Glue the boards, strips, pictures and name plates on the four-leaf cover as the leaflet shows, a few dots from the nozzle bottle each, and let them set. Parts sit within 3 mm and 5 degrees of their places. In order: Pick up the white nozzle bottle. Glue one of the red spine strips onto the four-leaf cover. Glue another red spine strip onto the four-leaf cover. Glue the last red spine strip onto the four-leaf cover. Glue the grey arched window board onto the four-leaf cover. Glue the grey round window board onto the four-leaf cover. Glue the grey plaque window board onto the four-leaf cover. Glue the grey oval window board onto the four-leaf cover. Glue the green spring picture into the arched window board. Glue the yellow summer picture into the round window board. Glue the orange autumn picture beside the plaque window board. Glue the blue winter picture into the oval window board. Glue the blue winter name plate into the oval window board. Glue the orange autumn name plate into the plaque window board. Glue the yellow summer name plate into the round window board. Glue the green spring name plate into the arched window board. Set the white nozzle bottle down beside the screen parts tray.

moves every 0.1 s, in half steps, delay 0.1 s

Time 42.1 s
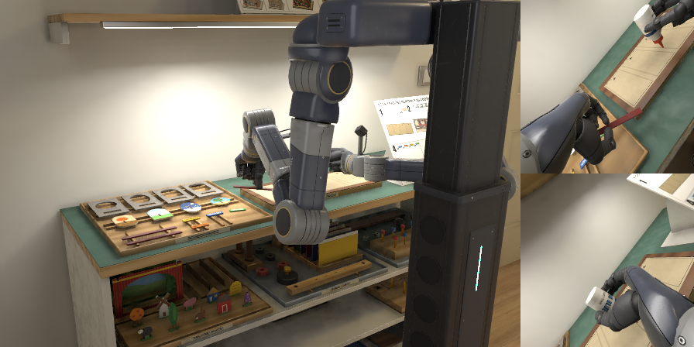C516 R544593622409516537538500593033t516519625i523568625m506568625r490543556l478541551e644588535 L499603577500600500520500402001t517466607i519445608m506456564r490458557l479459552e522593489

R497496502496482488500
R496496501497478490500
R494496499498474491500
R498498497499474496500
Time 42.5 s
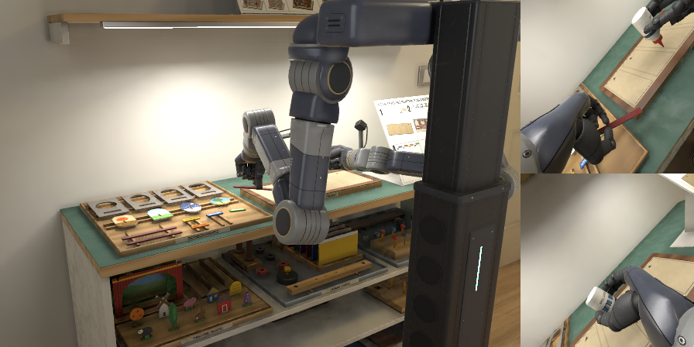C516 R543593622406523525526500597033t516520625i523568625m506568626r490543556l478541551e645588536 L499603577500600500520500402001t517466607i519445608m506456564r490458557l479459552e522593489

R502500496500474500500
R505502496500476503500
R505500496501478504500
R503500498500484503500
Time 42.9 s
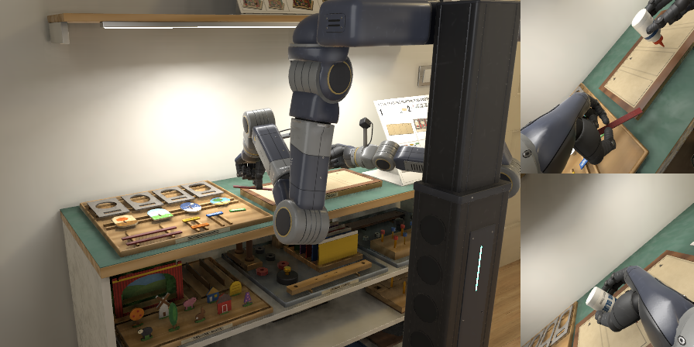C516 R543593621403524506506500600033t516520624i523568625m506568626r490543556l478541551e654587546 L499603577500600500520500402001t517466607i519445608m506456564r490458557l479459552e522593489

R500498497501490502500
R500498497501494502500
hold
hold
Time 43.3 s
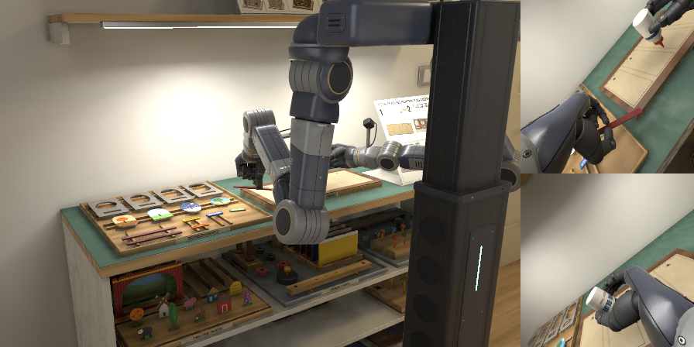C516 R543593621403522497497500600033t516520624i523568625m506568626r490543556l478541551e659585555 L499603577500600500520500402001t517466607i519445608m506456564r490458557l479459552e522593489

hold
R502502499t500510498
R502504499 L502500499
R503508500
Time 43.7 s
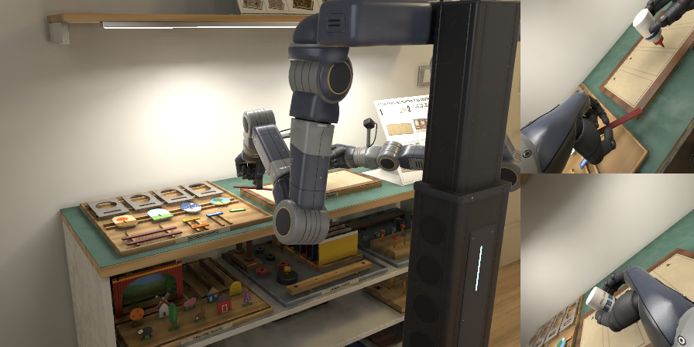C516 R543593621403522497497500600033t515520624i523568625m506568626r490543556l478541551e659585554 L499603577500600500520500402001t517466607i519445608m506456564r490458557l479459552e522593489

R503510500
R502508499500502500500
R502504499
hold
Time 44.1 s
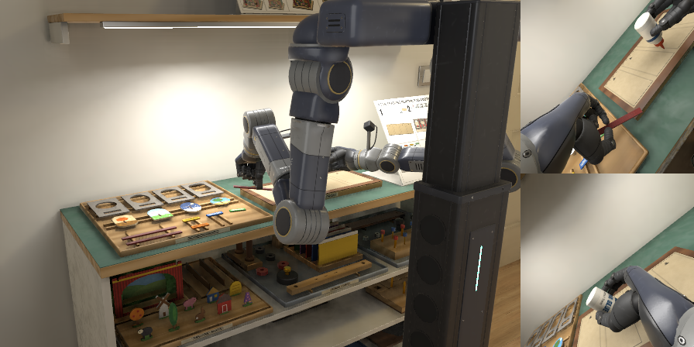C516 R543595621403522498498500600033t515520624i523568625m506568626r490543556l478541551e658585553 L499603577500600500520500402001t517466607i519445608m506456564r490458557l479459552e522593489

R500500497
hold
Rt502510499i500495499m499495498
hold
hold
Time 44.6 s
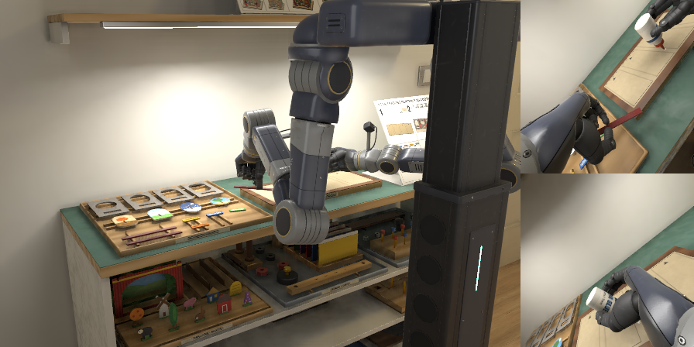C516 R543595621403522498498500600033t515519624i524568625m506568626r490543556l478541551e658585553 L499603577500600500520500402001t517466607i519445608m506456564r490458557l479459552e522593489

Rt502518496i499492498m500493497r500500501l500500501
Rt502528493i498487497m500488496
Rt503531491i498485496m500487495
Rm500486495r500500499
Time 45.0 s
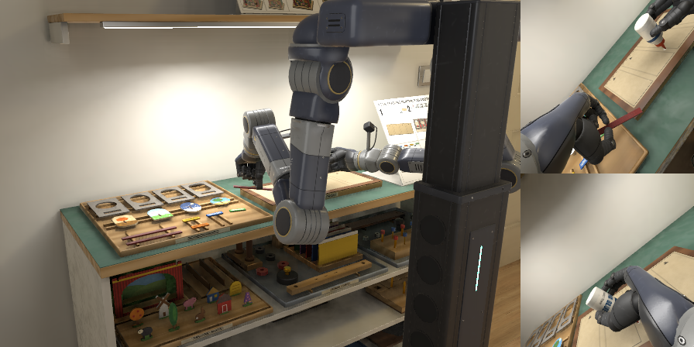C516 R543595621403522498498500600032t515520624i524568625m506567625r490543557l478541552e658585553 L499603577500600500520500402001t517466607i519445608m506456564r490458557l479459552e522593489

Rl501500499
Rm499486494
hold
hold
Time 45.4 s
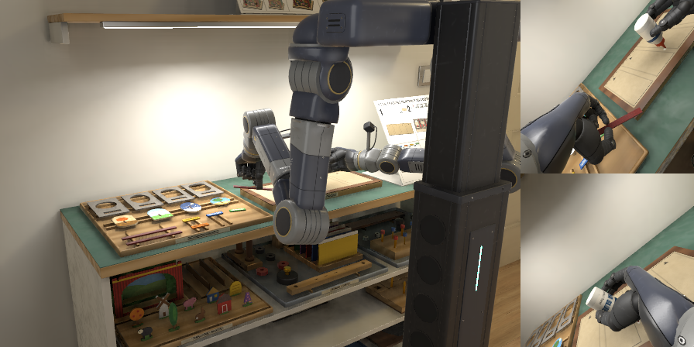C516 R543595621403522498498500600031t515521625i524567625m506567625r490543556l478541551e658585553 L499603577500600500520500402001t517466607i519445608m506456564r490458557l479459552e522593489

Rt502524494i499487497m500489496
Rt501520495i499489497m500491497
Rt501518496i499491497m500492497
Rt501516497i499492498m500493498
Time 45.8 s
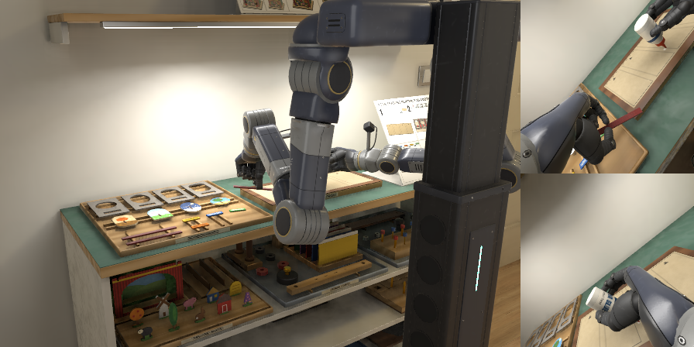C516 R543595621403522498498500600032t515520625i524567626m506568625r490543556l479541551e658585553 L499603577500600500520500402001t517466607i519445608m506456564r490458557l479459552e522593489

Rt502514497i499493498
Rt502513498i499494499m500494498
R502498499t502512498
R502490499t501512498m500495498
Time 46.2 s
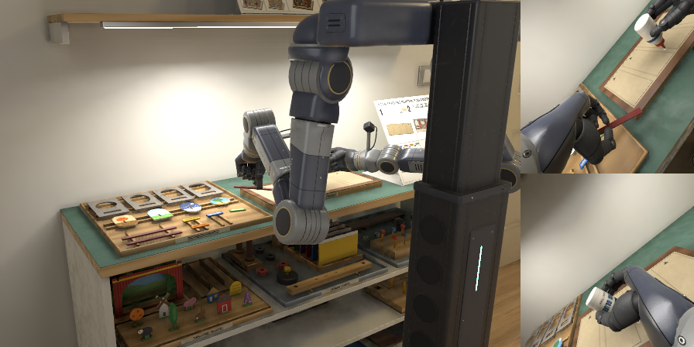C516 R543595621403522498498500600033t515520625i524568625m506568626r490543556l479541551e658585553 L499603577500600500520500402001t517466607i519445608m506456564r490458557l479459552e522593489

R498482501t501512498i499494499
R489484516
R480490530t501511498
R475496536
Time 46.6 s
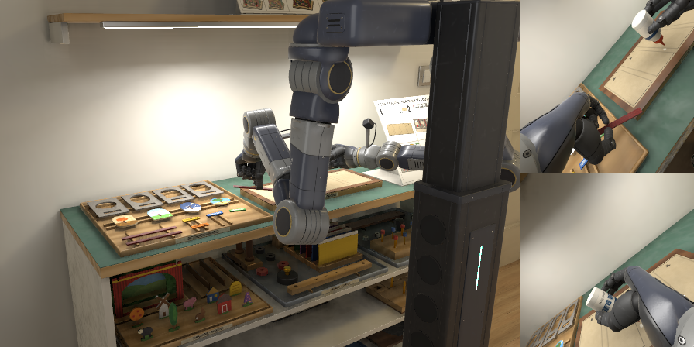C516 R542593624403522498498500600033t515520625i524568626m507568625r490543556l479541551e657586558 L499603577500600500520500402001t517466607i519445608m506456564r490458557l479459552e522593489

R476498538500498500500
R478500534
R480504527
R489510516
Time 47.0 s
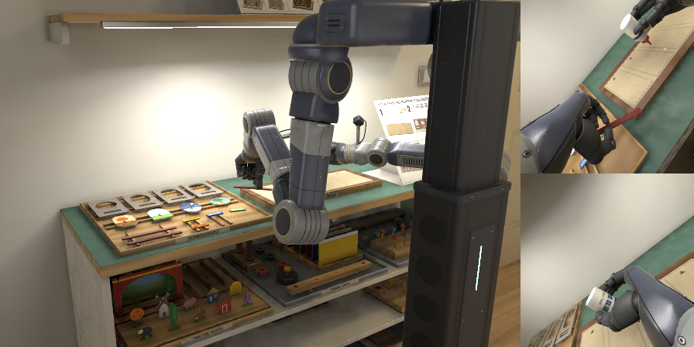C516 R537593631403522496496500600033t515520625i524568626m507568625r490543556l479541551e654587566 L499603577500600500520500402001t517466607i519445608m506456564r490458557l479459552e522593489

R498514504
hold
R502502499
hold
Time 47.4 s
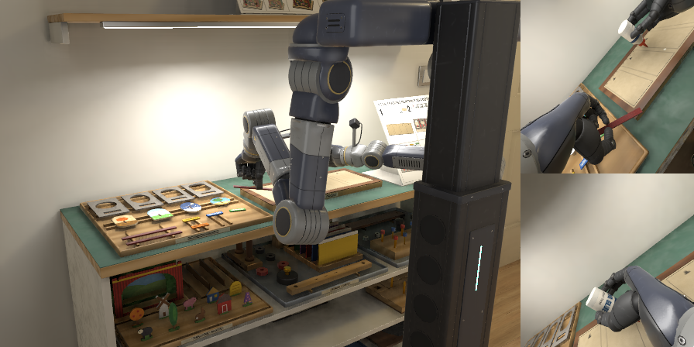C516 R535595633403522497497500600033t515520625i524568626m507568625r490543556l479541551e652588567 L499603577500600500520500402001t517466607i519445608m506456564r490458557l479459552e522593489

hold
hold
R498500497
R495502496
R496502498
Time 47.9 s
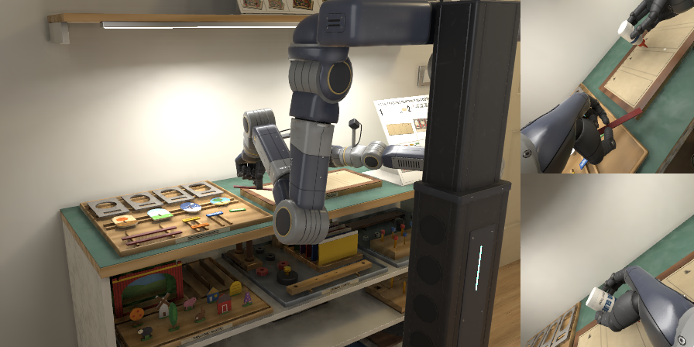C516 R534596633403522497497500600033t515520625i524568626m507568625r490543556l479541551e651589567 L499603577500600500520500402001t517466607i519445608m506456564r490458557l479459552e522593489

hold
R502500499
hold
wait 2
R502490499
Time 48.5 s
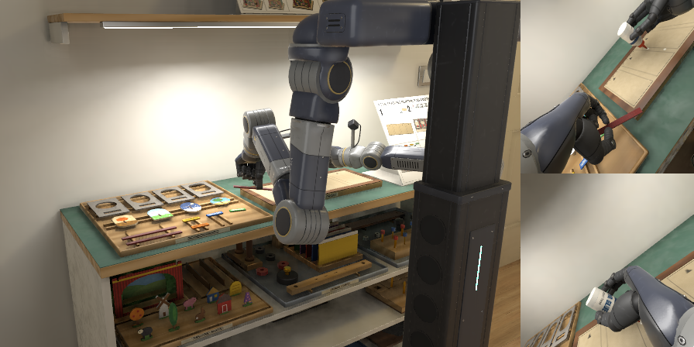C516 R534596633403522497497500600033t515520625i524568626m507568625r490543556l479541551e650589567 L499603577500600500520500402001t517466607i519445608m506456564r490458557l479459552e522593489

R498482501
R492482513
R485490526e487498537
R483500530
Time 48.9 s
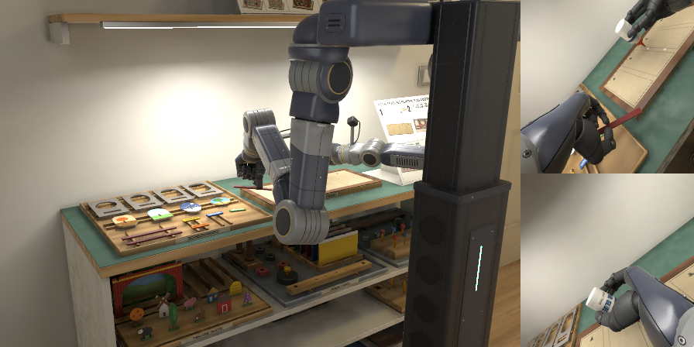C516 R533593635403522497497500600033t515519625i524568626m507568625r490543556l479541551e649589572 L499603577500600500520500402001t517466607i519445608m506456564r490458557l479459552e522593489

R486504525
R492510513500502500500
R498512501
R500508497
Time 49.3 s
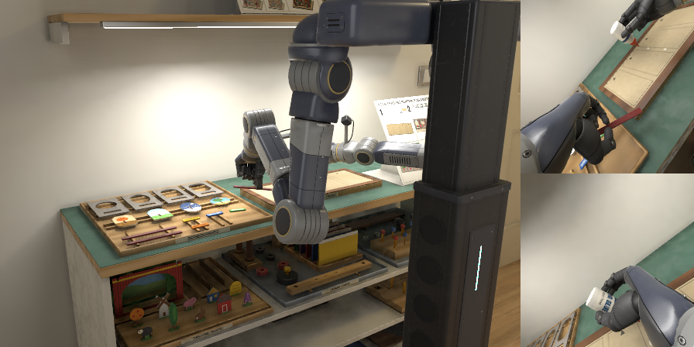C516 R530595640403522497497500600033t515519625i524568626m507568625r490543556l479541551e647589575 L499603577500600500520500402001t517466607i519445608m506456564r490458557l479459552e522593489

hold
hold
hold
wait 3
R503482498 L512500503
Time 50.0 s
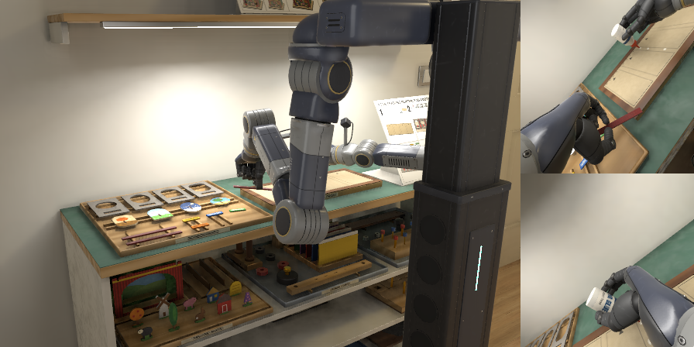C516 R530596640403522497497500600033t515519625i524568626m507568625r490543556l479541551e646589574 L499603577500600500520500402001t517466607i519445608m506456564r490458557l479459552e522593489

R508468497502500499500 L528500511
R529462496508500494500 L543500521
R554464492512502489500 L552500526
R573472491515504486500e568470494 L561502529
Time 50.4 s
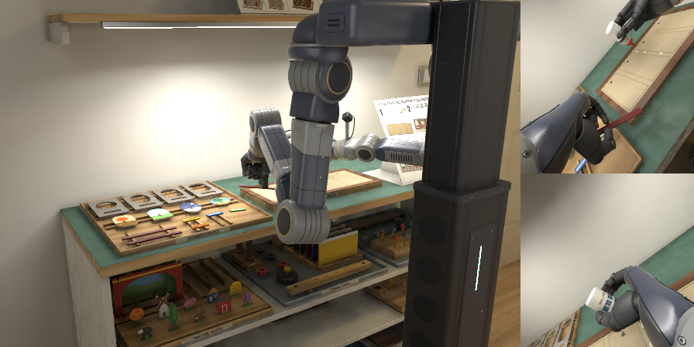C516 R534590640403526499498496600033t515519625i524568626m507568625r490543556l479541551e653586575 L506604581500600500520500402001t517466607i519445608m506456564r490458557l479459552e525594492

R579480486518502484500 L565504531
R581484485517502482500 L565504531
R579484486517502482500 L563502531
R578484487517502482500 L559500533500504500500e545500531
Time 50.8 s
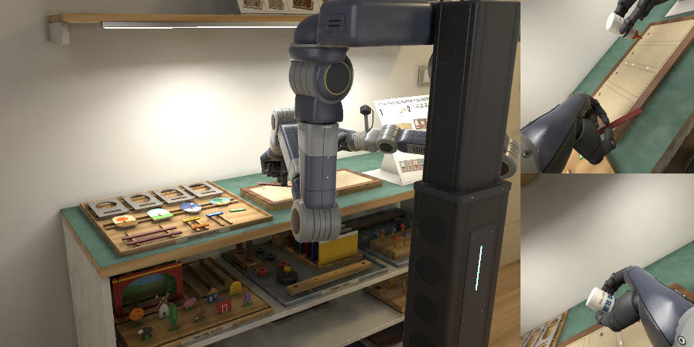C516 R552586638407537505499484599033t515519625i524568626m507568625r490543556l479541551e669578570 L520604588500600500520500402001t517466607i519445608m506456564r490458557l479459552e535595499

R578484487517502482500 L556500538500508500500
R579484486517502482500 L548500544503516500500
R579484486517502482500 L547502550503524500500
R579484486518502484500 L542502553500526500500
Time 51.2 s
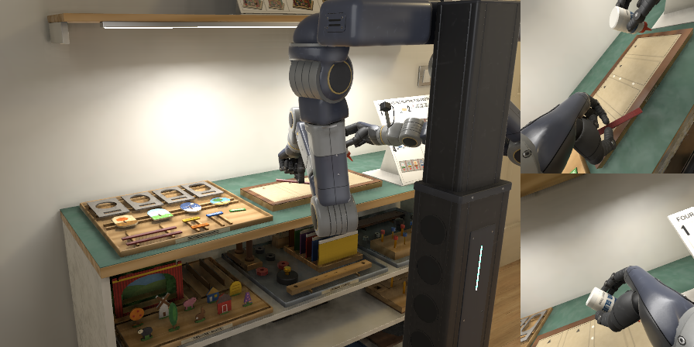C516 R567583636412547512499473596033t515520625i524568626m507568625r490543556l479541551e678569563 L531605596500600500513500401001t517466607i519445608m506456564r490458557l479459552e543594505

R578486487518502484500 L539502553500526500500e556480558
R578486487517502482500 L536500553502526499500
R574486490517502480500 L533500548502528499500
R565490494519502479500 L522502536503528500500
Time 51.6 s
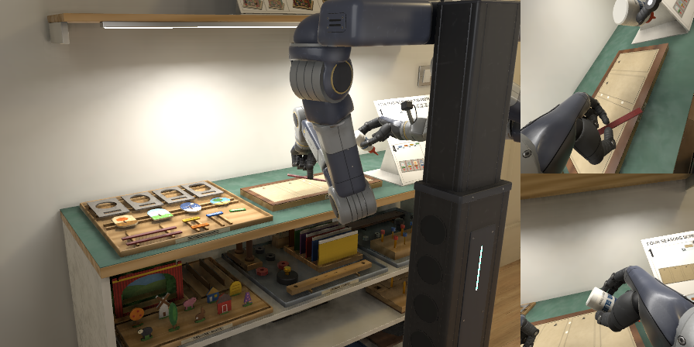C516 R585581634420556521496461592033t515520625i524567626m507568625r490543556l479541551e686557549 L540605608500600500493500400001t517466607i519445608m506456564r490458557l479459552e554590518

R556494501519500476500 L512504526503528500500
R548496504520500473500 L505506521502528499500
R544496505521502475500 L501506519500526500500
R536498505517502480500e494494472 L500504513500522500500t501494496i500503498
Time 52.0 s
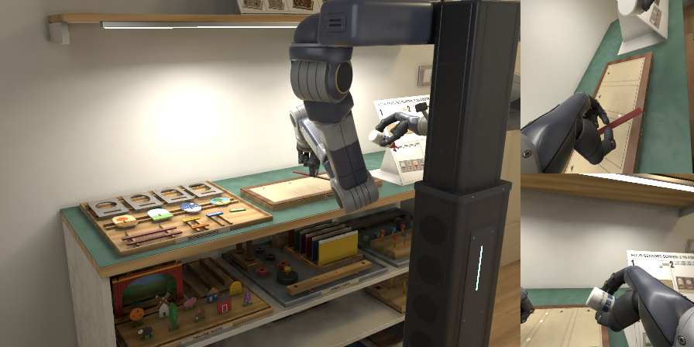C516 R600580635433567531488448585033t515520625i524567626m507568625r490543556l479541551e689547539 L543607616500600500469500405001t518466607i519445608m506456564r490458557l479459552e556587528

R530498503514500482500e492500476 L502504509502520499500
R528498501511500482500e492502476 L500504507502518499500
R535498504513502480500 L498504511500520500500
R541498505518502477500 L499506516500524500500
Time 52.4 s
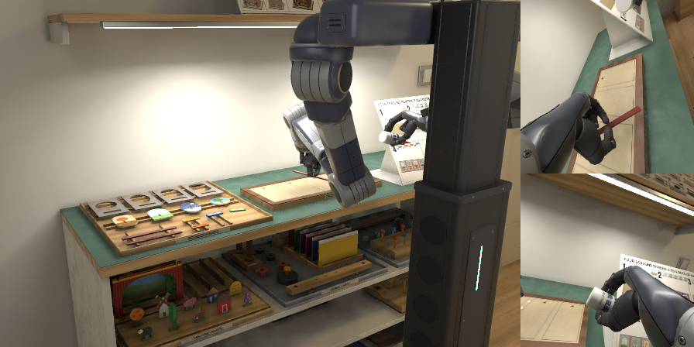C516 R608580636443573539480442579033t515520625i524567626m507568625r490543556l479541551e687548533 L543608619500600500455500411001t518465606i518444609m506456564r490458557l479459552e555585533

R544498505518502474500 L500506517502528499500
R544500505520500473500 L501506514500528500500
R545500507520500473500 L501504514500528500500
R545498507520502473500 L501504514502528499500
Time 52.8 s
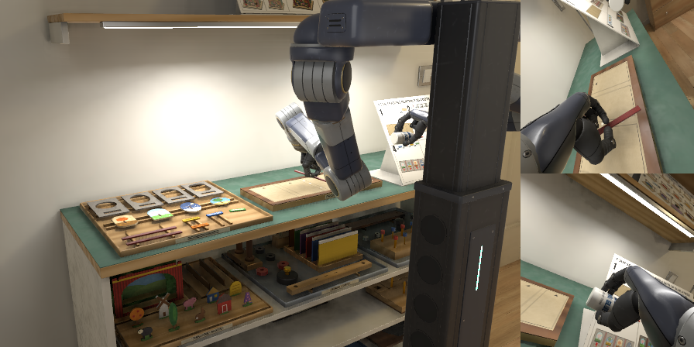C516 R618580638458576550469436570033t515520625i524567626m507568625r490543556l479541551e681552525 L544609623500600500437500422001t518465606i518444609m506456564r490458557l479459552e553582540

R545498507520502473500e456540471 L501506514500526500500e493480535
R545500507518502474500e444556472 L499506516500526500500
R542502506518502477500 L501504514502526499500t500496498i501505497
R535502504516500478500 L500504513500522500500
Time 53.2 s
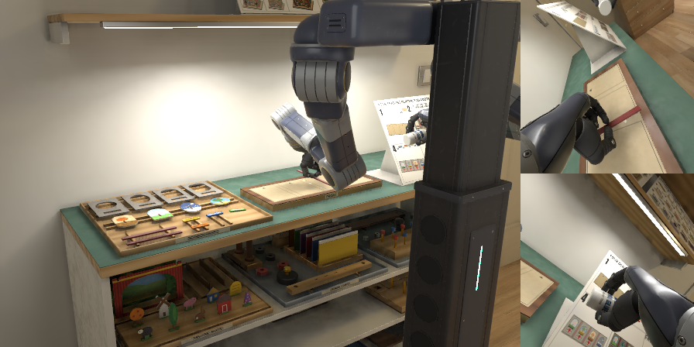C516 R629580641475574562457434561033t515520625i524567626m507568625r490543556l479541551e670562519 L544611627500600500422500437001t518465606i518444609m506456564r490458557l479459552e551578547

R528500501512500483500 L500502510500518500500
R520498500509500488500 L500502507500512500500
R509498498505500494500 L501500502502506499500
R503498498
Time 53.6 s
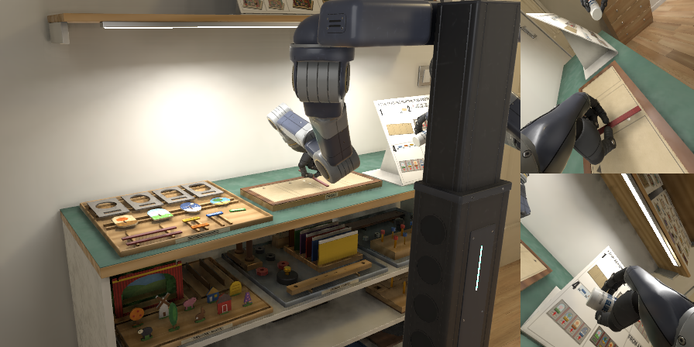C516 R635580642483571568449434556033t515520625i524567626m507568625r490543556l479541551e666565518 L544612629500600500415500447001t518465606i518444609m506456564r490458557l479459552e549576551

L499500496500500500500
hold
L499498498
hold
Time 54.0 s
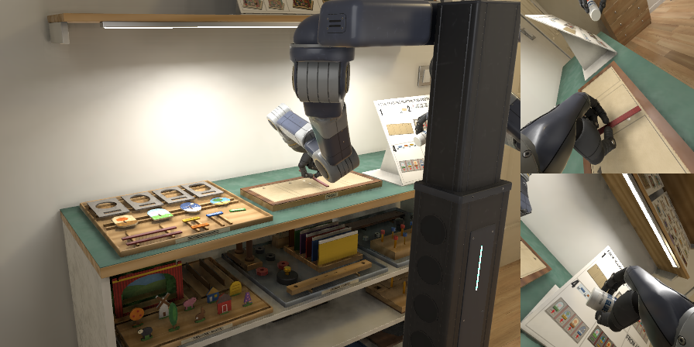C516 R635580642483571568449434556033t515520625i524567626m507568625r490543556l479541551e666565518 L544612629501600500415500447001t518465606i518444609m506456564r490458557l479459552e549576551

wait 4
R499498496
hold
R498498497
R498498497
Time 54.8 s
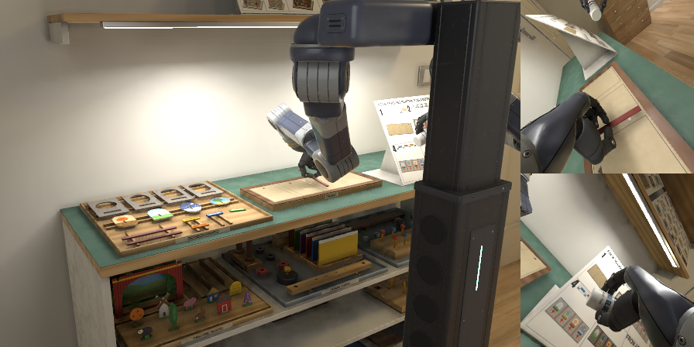C516 R635580642483571568449434556033t515520625i524567626m507568625r490543556l479541551e666565518 L544612629501600500415500447001t518465606i518444609m506456564r490458557l479459552e549576551

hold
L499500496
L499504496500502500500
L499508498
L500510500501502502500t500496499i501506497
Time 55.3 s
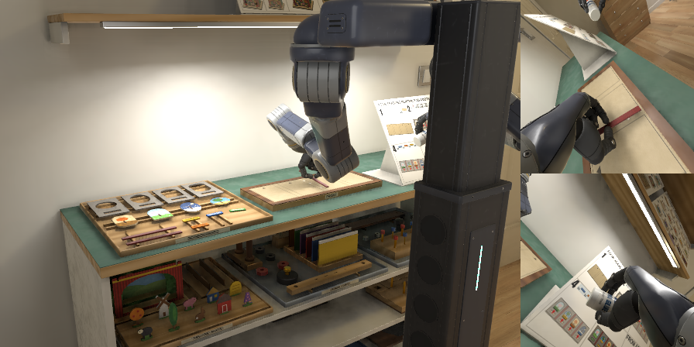C516 R635580642483571568449434556033t515520625i524567626m507568625r490543556l479541551e666565518 L544613629501600500415500448000t518464605i519446607m506456564r490458557l479459552e549576551

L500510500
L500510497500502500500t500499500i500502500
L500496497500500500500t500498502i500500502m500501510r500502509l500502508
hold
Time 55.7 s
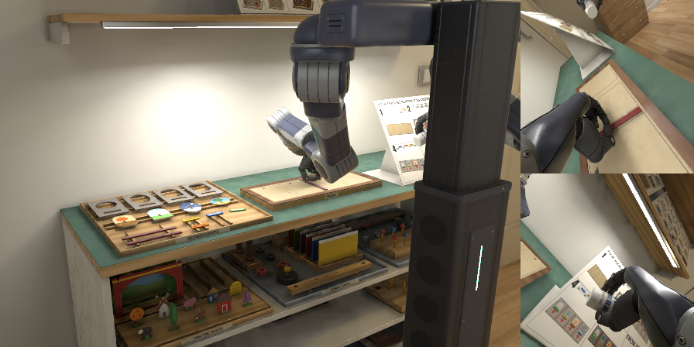C516 R635580642483571568449435556033t515520625i524567626m507568625r490543556l479541551e666565518 L544614630500600500414500449000t518462605i519449607m506456566r490458558l479460553e548576551

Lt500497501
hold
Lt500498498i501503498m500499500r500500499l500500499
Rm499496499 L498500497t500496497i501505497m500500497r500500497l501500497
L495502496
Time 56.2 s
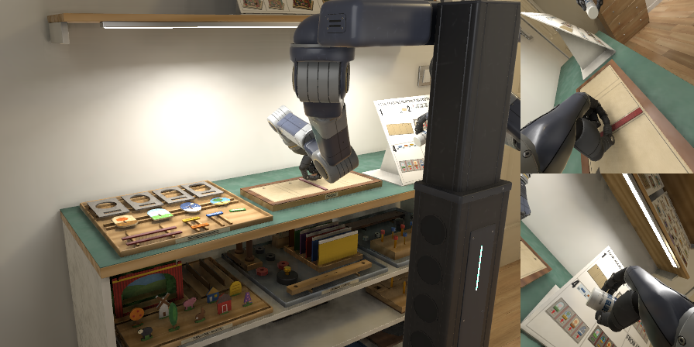C516 R635580642483571568449435556033t515520625i524567626m507568625r490543556l479541551e666565518 L544614630500600500414500449000t518460606i520448608m506456574r490460565l478461559e548576551

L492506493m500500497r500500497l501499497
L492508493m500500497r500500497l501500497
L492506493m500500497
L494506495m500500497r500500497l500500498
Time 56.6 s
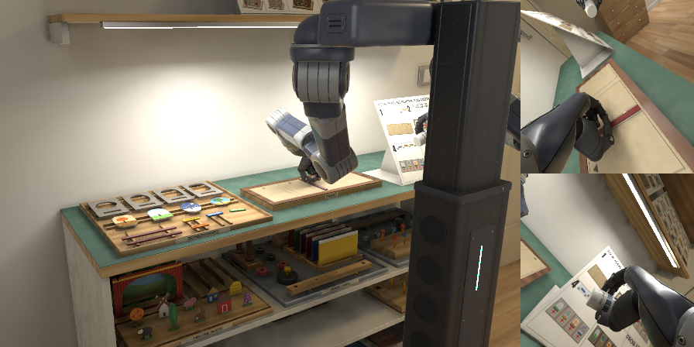C516 R635580642483571568449434556033t515520625i524567626m506568625r490543556l479541551e666565518 L543615629500600500414500449000t518460606i520449608m506456570r490460561l479461555e548577550

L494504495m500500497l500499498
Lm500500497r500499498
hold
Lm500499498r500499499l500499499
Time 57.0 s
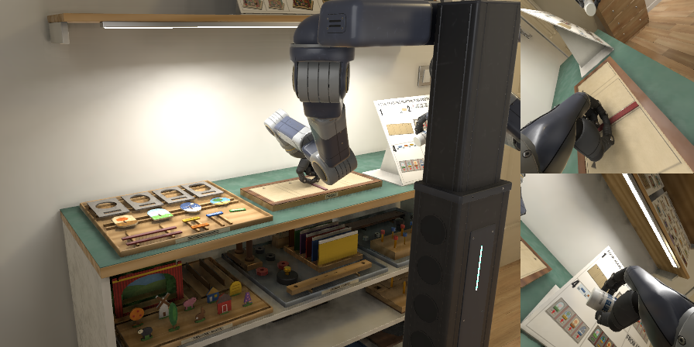C516 R635580642483571568449435556033t515520625i524567626m506568626r490543556l479541551e666565518 L542616628500600500414500449000t518460606i520449608m507456566r490459559l479460553e547577550

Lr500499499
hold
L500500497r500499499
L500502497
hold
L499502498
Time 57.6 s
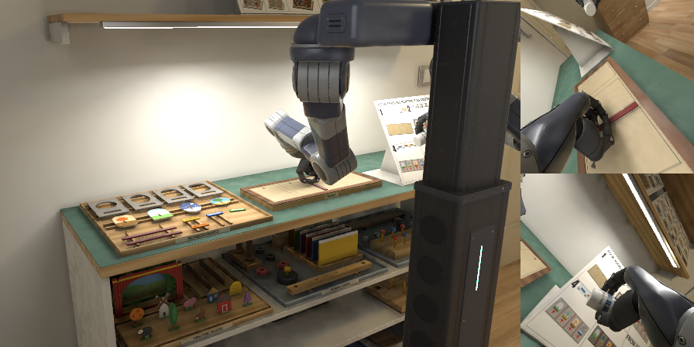C516 R635580642483571568449434556033t515520625i524567626m506568626r490543556l479541551e666565518 L542617628500600500414500449000t518460606i520449608m506455564r490458557l479459552e547577550

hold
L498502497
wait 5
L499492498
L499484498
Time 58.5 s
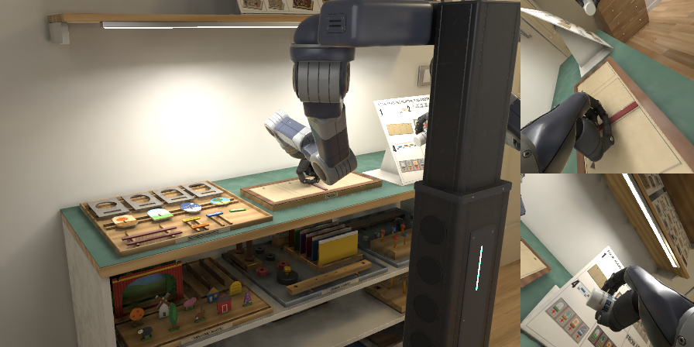C516 R635580642483571568449434556033t515520625i524567626m506568626r490543556l479541551e666565518 L542616628500600500414500449000t518460606i520449607m507455564r490458557l479459552e547577550

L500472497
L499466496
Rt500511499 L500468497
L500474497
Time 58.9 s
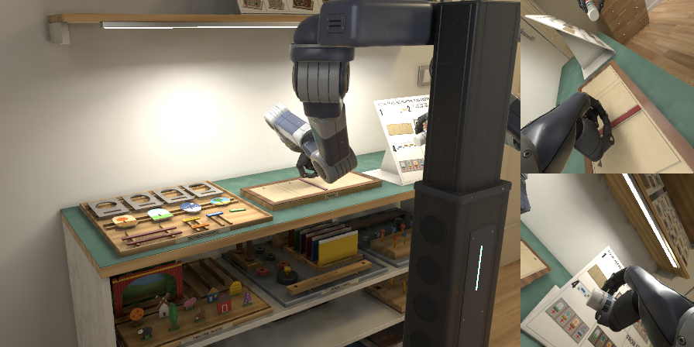C516 R635580642483571568449434556033t515520625i523567626m506568625r490543556l479541551e666565518 L542610628500600500414500448000t518460606i520449607m506455564r490458557l479459552e548576551

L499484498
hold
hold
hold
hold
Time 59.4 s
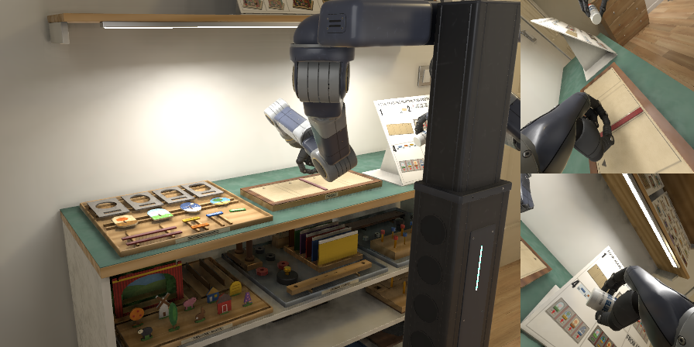C516 R635580642483571568449434556033t515520625i523567626m506568626r490543556l479541551e666565518 L542608628500600500414500449000t518460606i520449607m506455564r490458557l479459552e548576551

Lt501500503i499498506
Lt501513514i496480517m500501503r500500501
Lt498534519i495458518m500500506r500501502l500500502
Lt496546514i497454510m500500506r500502506
Lt498539504i499468500m500500506r500500505l501502505
Lt499520499i500486498m500501505r500501503l500501503
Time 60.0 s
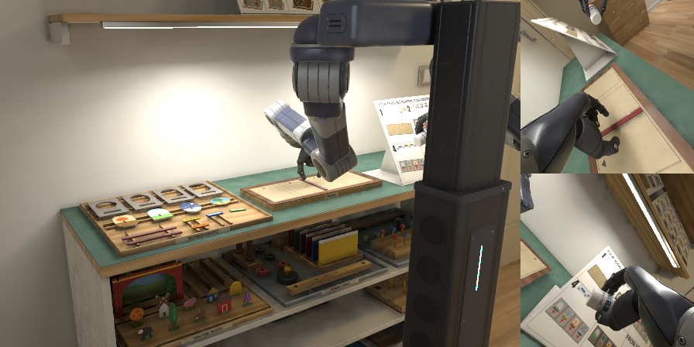C516 R635580642483571568449435556033t515520625i523567626m506568626r490543556l479541551e666565518 L542608628500600500414500449041t516489625i515411627m507456569r490459560l478459554e548576551

Lt500509498i500493498r500500502l500500503
Lr500500502l500500502
Lr500500502l500501503
Li500499500r500500502
